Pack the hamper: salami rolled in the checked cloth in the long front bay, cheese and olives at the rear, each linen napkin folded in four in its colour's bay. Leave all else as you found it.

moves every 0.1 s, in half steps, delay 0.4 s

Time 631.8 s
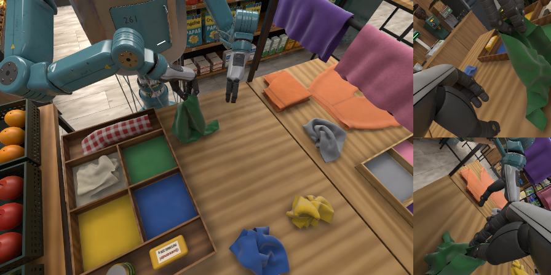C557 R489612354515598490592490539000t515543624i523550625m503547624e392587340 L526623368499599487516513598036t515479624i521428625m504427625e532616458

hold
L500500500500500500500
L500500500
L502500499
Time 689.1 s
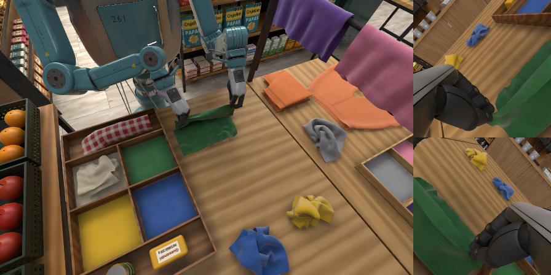C557 R483637348500600500557500418000t515539625i522547625m504546625e397604362 L530636368500600500471500596000t512460624i521453625m505451625e512624452

R507522478500500500500 L509524477
R506524481 L508526480
R507524483 L506526481
R506526486 L507526483
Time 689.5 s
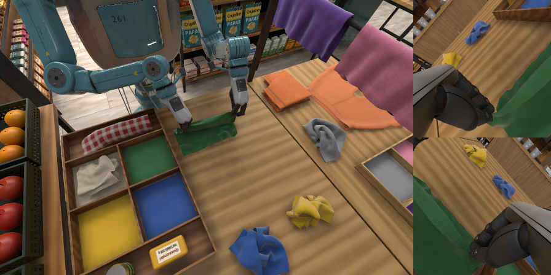C557 R485641343500600500557500418000t515539625i522547625m504546625e398604362 L532640362500600500470500595000t512460624i521453625m505451625e512623448

R504526487 L507528487
R503528489 L505532488
R504528491 L503532489
R503524494 L503526492
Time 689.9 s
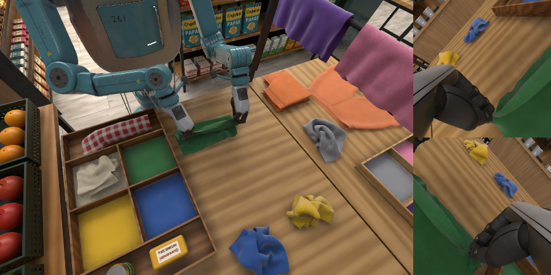C557 R487647339500600500557500418000t515539625i521547625m504546625e399604363 L534646358500600500470500595000t512460624i521453625m505451625e511623446

R503518496e502498499 L503518496
L502510499
R499504498
hold
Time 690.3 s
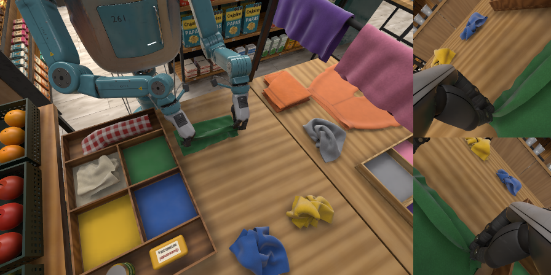C557 R488652337500600500557500418000t515539625i521547625m504546625e400605364 L535652356500600500470500595000t512460624i521453625m505451625e511623446

hold
hold
hold
hold
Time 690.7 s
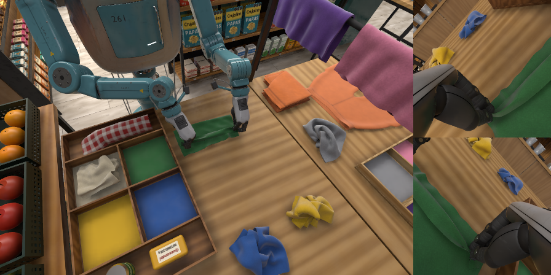C557 R488654337500600500557500418000t515539625i521547625m504546625e400605364 L535653355500600500470500595000t512460624i521453625m505451625e511623446

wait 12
R503500496t503525489i498486493m501494496 L501502497t506476490i498514493m500506497
R503500494t502511495i499499499m501504499 L502502495t505490495i499499499m499496499
R504502491t501493499i500515501m500518500 L503502492t504508500i500486501m499487500
R504502491t501485500i501520501m500521500 L504502491t503516501i500480502m500482501
R505502493501500502500t501483501i500520500m500518500 L504502491500502500500t503519502i500480500m500484501
R505502493t500490501i500511500m501509501 L503504492t500511501i500490500m500492501
R505502493i500503499m501503500 L503504494t500504500i500497499
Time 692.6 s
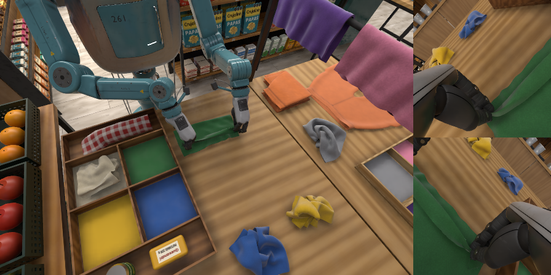C557 R488654336500600500557500418000t514539623i521552625m504553625e401604364 L535654354500600500470500595000t513459623i521447625m504445624e511623445

R503502494i500499500 L503502494
Li500501500
R501500497 L501500497
hold
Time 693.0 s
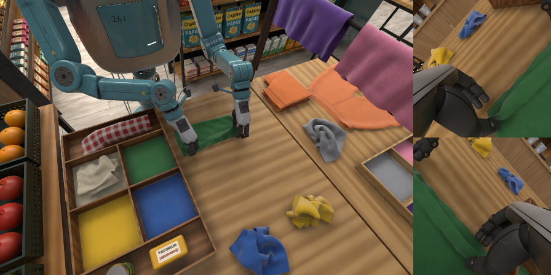C557 R489654334500600501557501418031t515524624i521570625m504570625e402603364 L536654353500600500471500596031t515476625i521430626m504430625e511622444

R500500500
R500500500
R502502495 L502500495
R507502487 L505502488
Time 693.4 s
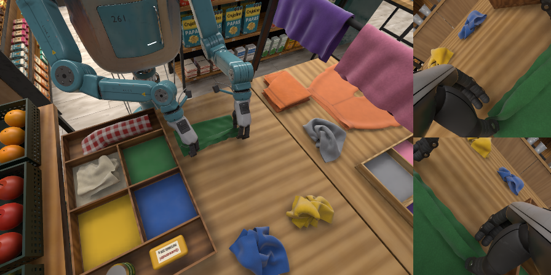C557 R490655334500600501557501418031t515524625i521569626m504570625e403603364 L536654352500600500471500596030t515476624i521431626m504430626e511622443

R511502483 L509502482
R514500479 L511502478502500499500
R511500478 L511500478
R511500478497500499500 L509500479
R512500480 L509498482
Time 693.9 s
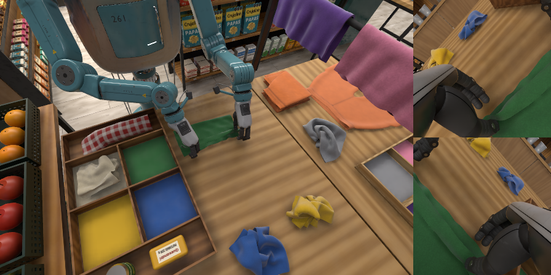C557 R491655331500600501557501418031t515524625i521569626m504570625e405602364 L537655350500600500471500596030t515476624i521431626m504430626e512621441

R510496481e513482491 L509492482
R507490483e509476486 L506486486
R505480484e506478486 L504480491
R504478491e502484490 L501478497
